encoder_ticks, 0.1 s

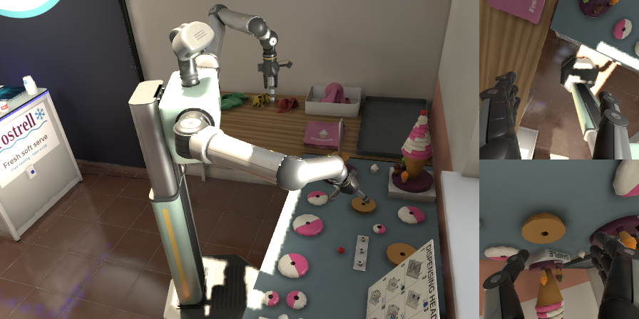R joints 86 35 -114 93 -25 -11 17, 649 -60 864, 43 45 -78, -60 79 12, 100, tips 0 -59 145, 23 63 147, 0 58 147, -23 63 146. L joints 168 60 -139 136 -84 39 -118, 347 321 1158, 0 0 -100, 0 -100 0, 126, tips 0 76 145, 23 -74 147, 0 -74 147, -23 -74 147. Torso joints 756. Base. Camera 308 -1325 1902, -7 83 -55, 100 2 -10
3022,2443,753,3101,1760,1925,2243,100,0,-59,145,23,63,147,0,58,147,-23,63,146,3962,2726,466,3596,1092,2494,709,126,0,76,145,23,-74,147,0,-74,147,-23,-74,147,756,0,0,2048

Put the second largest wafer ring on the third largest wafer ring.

3015,2459,750,3082,1771,1929,2266,101,0,-60,145,23,60,147,0,58,147,-23,60,146,3960,2727,464,3597,1093,2491,710,126,0,76,145,23,-74,147,0,-74,147,-23,-74,147,757,0,0,2048
